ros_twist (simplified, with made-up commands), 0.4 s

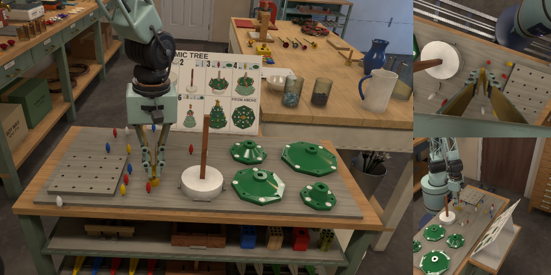R 427 -278 68, 0 0 -100, -18 98 0, 6. Camera -282 -390 613, 85 -3 -52, 0 -100 6

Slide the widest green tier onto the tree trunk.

twist: {linear: {x: 0.000, y: 0.000, z: 0.000}, angular: {x: 0.00, y: 0.00, z: 0.00}}
gripper: {position: 0.019}
